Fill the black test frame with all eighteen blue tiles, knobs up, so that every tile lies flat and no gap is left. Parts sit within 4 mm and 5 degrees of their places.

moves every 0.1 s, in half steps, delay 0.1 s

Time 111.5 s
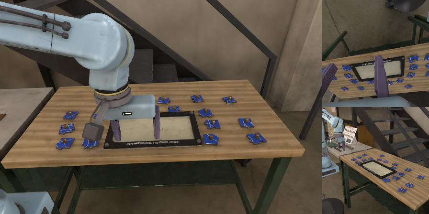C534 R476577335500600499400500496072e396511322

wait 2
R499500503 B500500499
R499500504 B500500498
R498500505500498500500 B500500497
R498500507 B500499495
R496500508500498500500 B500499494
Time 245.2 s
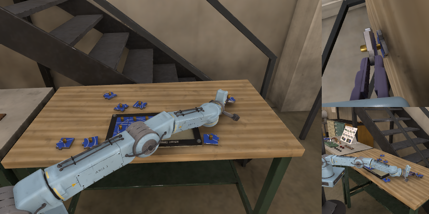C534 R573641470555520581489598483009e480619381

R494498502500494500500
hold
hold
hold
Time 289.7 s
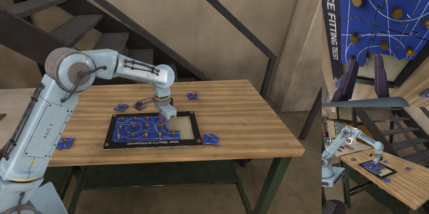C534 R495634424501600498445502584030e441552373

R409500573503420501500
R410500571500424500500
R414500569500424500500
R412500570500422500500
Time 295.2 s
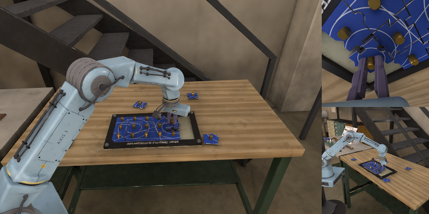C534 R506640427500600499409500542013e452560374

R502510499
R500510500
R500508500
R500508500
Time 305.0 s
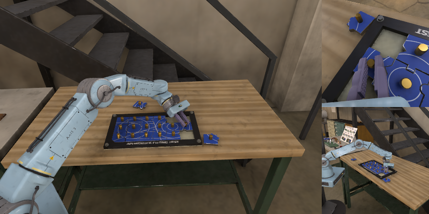C534 R521641425556549433423500436013e442586403

R502488499
R502486499
hold
R504496499499498498500
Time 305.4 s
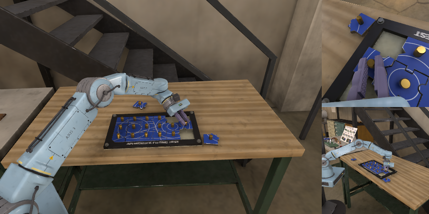C534 R521639425555549433423499436013e442585403

R504502499
R504506499
R504510499
R504512499
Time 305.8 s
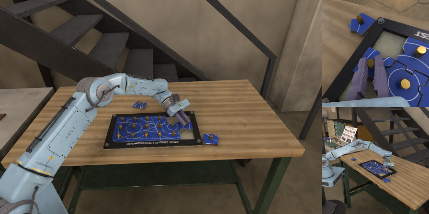C534 R521640425556549433424499435013e442585403

R503512497
R503510497
hold
hold
R504510499
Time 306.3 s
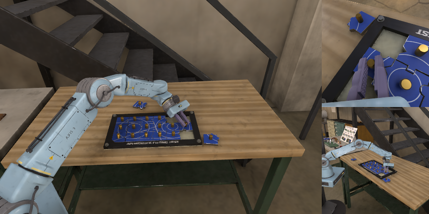C534 R521641425557549433424500435013e442586403

R504514499
R503516497
hold
hold
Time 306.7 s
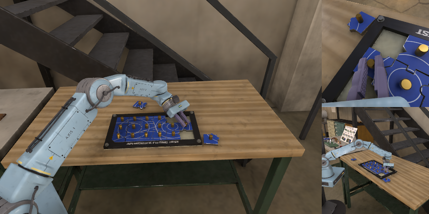C534 R521641425557548433424500435013e442586403

hold
R501500502500500500500
hold
hold
hold
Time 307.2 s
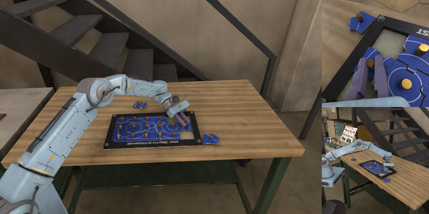C534 R521641425557548433424500435013e441586403

R500500500
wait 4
R500500500500500500514
R500500500500500500508
hold
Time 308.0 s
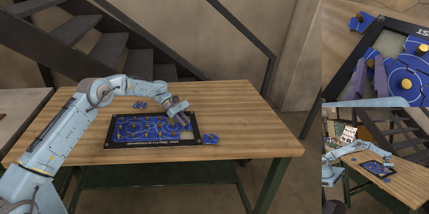C534 R521641425557548433424500435019e441586403

hold
R499498498501500502509
R501494496
R501482496
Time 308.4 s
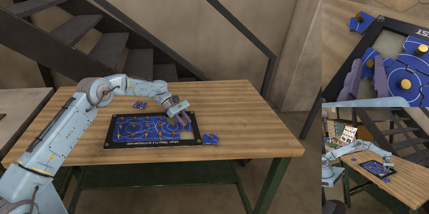C534 R521640425557549433424500435030e441585403

R499468498
R491466505503502503500
R482478515508504506500
R467492532515504512500
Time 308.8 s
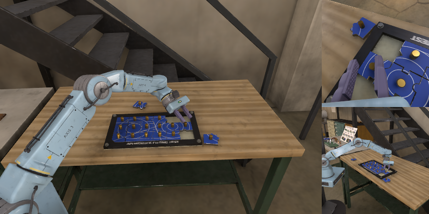C534 R520635426555552434423500436030e440582402

R445498550524508519500
R428500562531510523500
R419500572534510526500
R414500576539512527500
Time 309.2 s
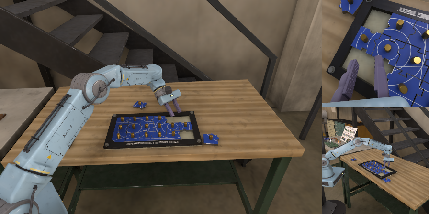C534 R507635437543570443420500440030e439581401

R414502578541512528500
R414500578541512528500
R413500578541512526500
R411504579543514526500
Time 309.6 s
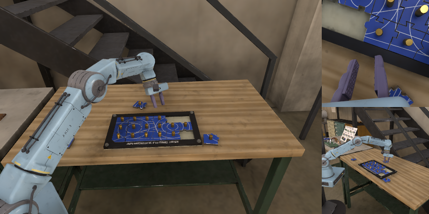C534 R488635454522591465415500447030e437579401

R414508578542512524500
R424518568537512521500
R436524555531510517500
R457524540523508511500
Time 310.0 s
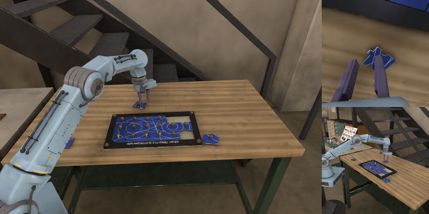C534 R470638469504600491411500454030e436576400

R478522522513504506500
R489516510508502504500
hold
R500500500
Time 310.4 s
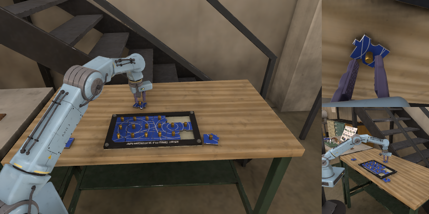C534 R466641473500600500410500457030e436575399

hold
hold
hold
R500498500500504500500
R500494500500510500500
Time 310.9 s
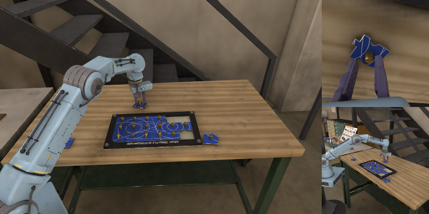C534 R466642474500600500410500457030e436575399

R498492501500520500500
R497492503498528501500
R497494503498522501500
R498500501500514500500
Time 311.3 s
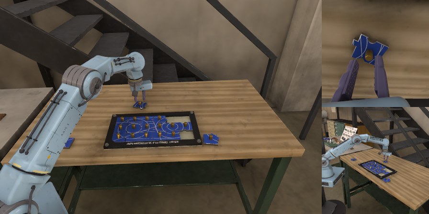C534 R465640474500600500404500472030e435575400

R500500500
hold
hold
hold
R502508499
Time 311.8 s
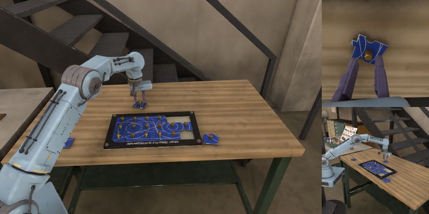C534 R465640474500600500403500476030e434574400

R504516501
R507522502
R505522502
R504516501
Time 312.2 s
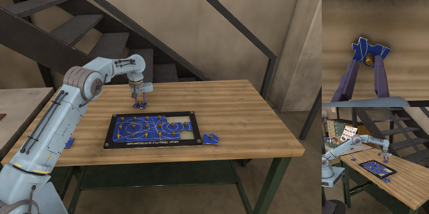C534 R466644474500600500403500476030e435576401

R504510501500500500470
hold
hold
R500502500
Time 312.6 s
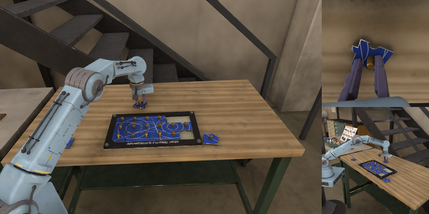C534 R467645475500600500403500475016e436577401

hold
hold
R500500500
R500488500
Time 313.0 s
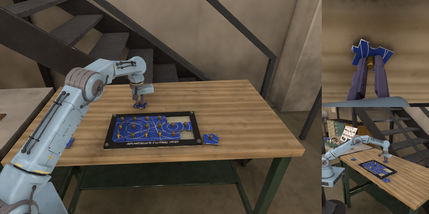C534 R467645475500600500403500475013e436577401

R501474497500502500500
R510454492500508500500
R520444485500516500500
R542450467500532500500
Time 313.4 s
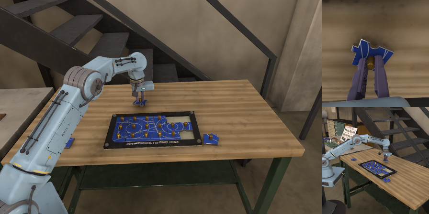C534 R468639473500600500402500480013e436576400

R560466448500550500500
R584482429497568499500
R595492419497578499500
R599498418500580500500
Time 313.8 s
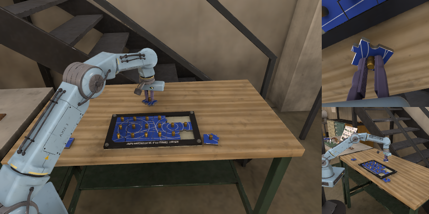C534 R486632458500600499405501531013e441568391

R596500421500576500500
R582502432498564501500
R562506447498550501500
R538518468500532500500
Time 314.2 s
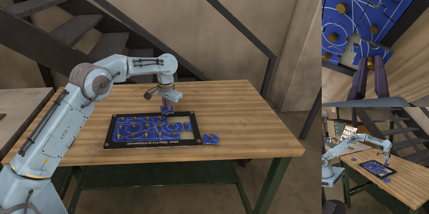C534 R503633445500600499428500569013e447568387

R518528485499514498500
R505528496
R500522500500502500500
R500512500
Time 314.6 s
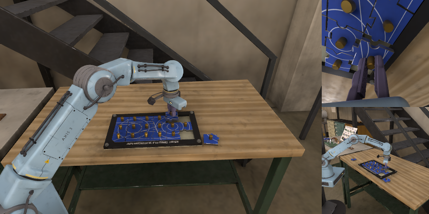C534 R506639442500600499436501577013e449569386

hold
hold
hold
R498500501500498500500
hold
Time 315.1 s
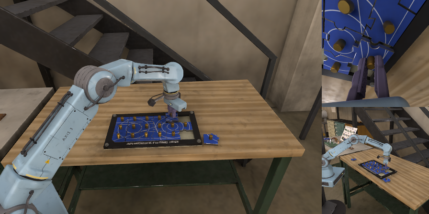C534 R507640442500600499436501577013e450569386

R498502501500498500500
R498506501
R498510501
R500510500
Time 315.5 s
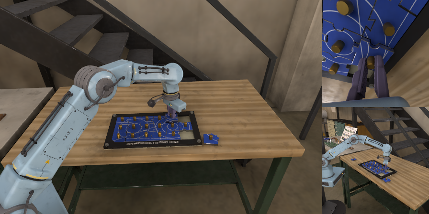C534 R506641442500600499435501576013e450570386

R500510500
R497510499
R497506499
hold
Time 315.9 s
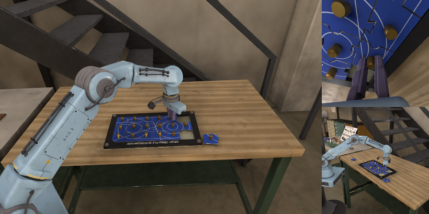C534 R506644442500600500435501576013e450570387

hold
R498502501498500501514
R498502501498500501508
R500502500500500500500
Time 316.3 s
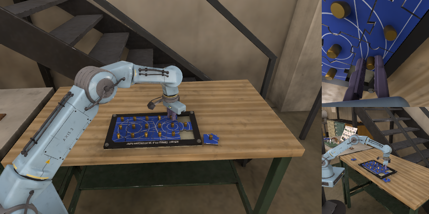C534 R506644442500600499435501576021e450570387

hold
R500492500500500500509
R499480503
R499470503
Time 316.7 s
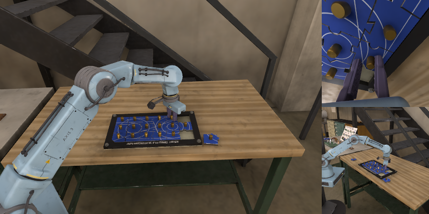C534 R506643442500600499435501576028e450570387

R498462501
R506466494500502500500
R518478485500506500500
R538490470500514500500
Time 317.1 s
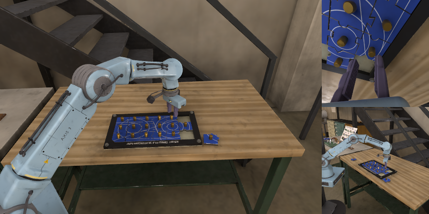C534 R507635441501600499437501577030e450568385

R560498452500520500500
R577500436501526502500
R587500428501530502500
R592504424500532500500
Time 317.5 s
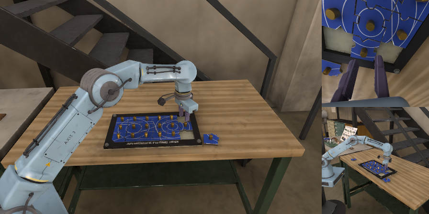C534 R523635428500600499452501588030e458571380

R591510425500530500500
R579516433500526500500
R567520443500524500500
R547520463502518499500
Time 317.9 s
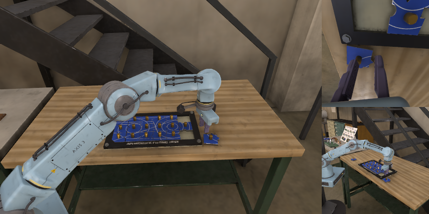C534 R541638413500600499472501596030e469579374

R527518480
R511512490500502500500
hold
hold
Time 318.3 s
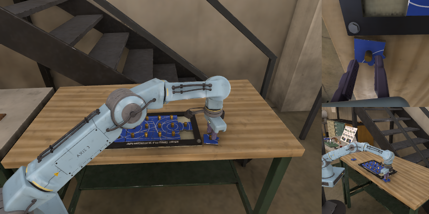C534 R544640411500600500475500597030e472582373

hold
R500504500
R501508497
R501516496500502500500
R501520496
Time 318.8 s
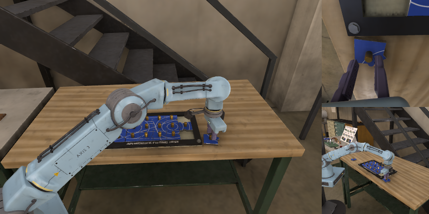C534 R544641410500600500475500597030e472582373

R501516496
R501512496500500500470
hold
hold
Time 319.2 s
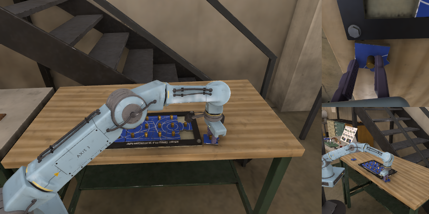C534 R544645409500600500476500597024e472582373

hold
hold
hold
R500498500
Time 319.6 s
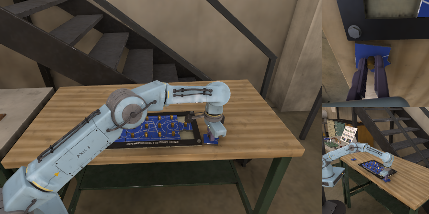C534 R544645409500600500476500597013e472582373

R500486500
R500472500500498500500
R497456499499492498500
R492446501500484500500
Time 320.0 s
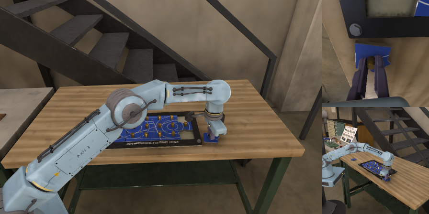C534 R544641409500600499475500597013e472581372

R482448504500466500500
R475464506500450500500
R467480507500434500500
R462492507499424498500
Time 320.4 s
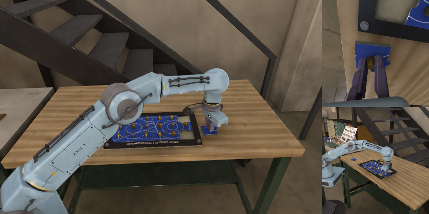C534 R540632410500600500447500585013e468574371

R460498507499420498500
R458498508500418500500
R460498505500420500500
R461498505499418498500
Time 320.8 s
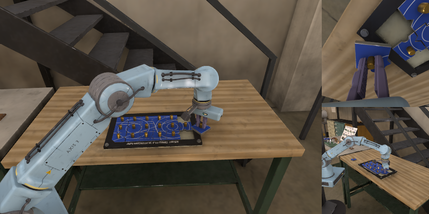C534 R532632411500600499411500546013e465568369

R461496505501420497500
R466498505502422499500
R472500503500434500500
R478506503500450500500
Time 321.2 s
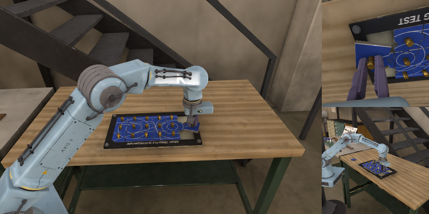C534 R524632412501600499401500486013e461561364

R486516503500468500500
R494526500500486500500
R498530501500496500500
R500522500
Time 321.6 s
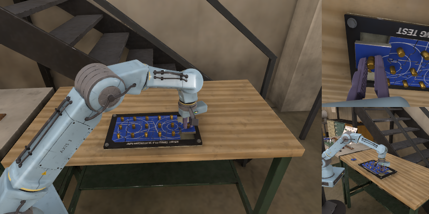C534 R521637413500600499408500460013e461561363

R500512500
hold
hold
hold
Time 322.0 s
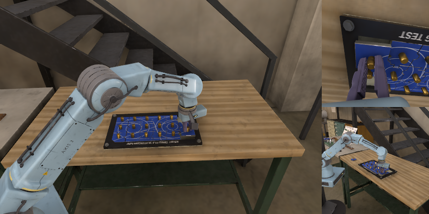C534 R521639413501600499408500460013e462561364

R499500498
R498504494500502500500
R498506494500504500500
R499506496
R497508499
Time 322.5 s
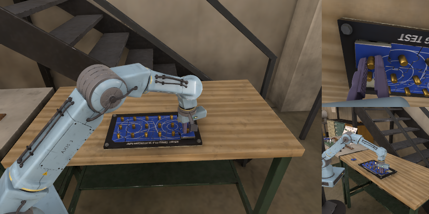C534 R521641412501600499408500462013e462561363

R500510500
R500510500
R499512498
R499508498
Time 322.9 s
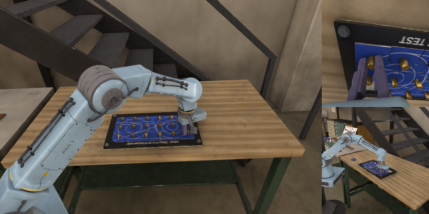C534 R520643412501600499408500462013e462562364

hold
hold
R501502497500500500514
R501502497500500500508
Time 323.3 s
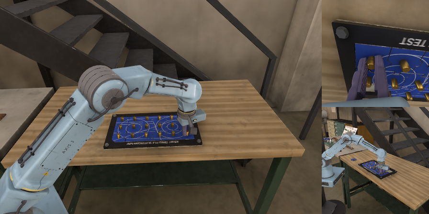C534 R520644412501600499408500462013e462562364

hold
hold
R498496501500500500509
R496484499
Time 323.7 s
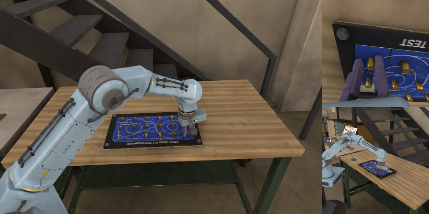C534 R521644411501600499407500462021e462562364

R496472499
R497462499
R492462501
R477476500
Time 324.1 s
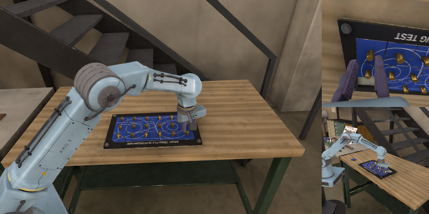C534 R520637411501600499407500462030e461560363

R455490498
R423494499
R396498497
R378500495
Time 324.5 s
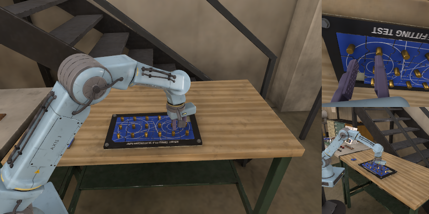C534 R507635411501600499407500462030e454553360

R373500494500502500500
R372500495
R368500496
R372498495
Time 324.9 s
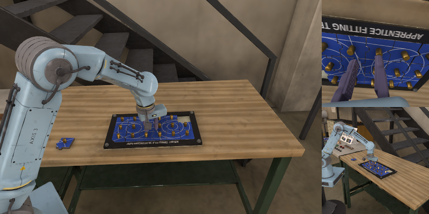C534 R479635410501600500407501463030e438541356

R369500494
R369500494498502501500
R370500496
R374500496501502502500
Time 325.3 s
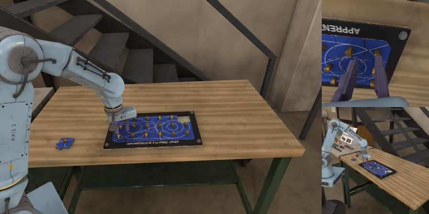C534 R447635408501600499407501464030e419533351

R372500495
R369500494
R369502494
R375506494
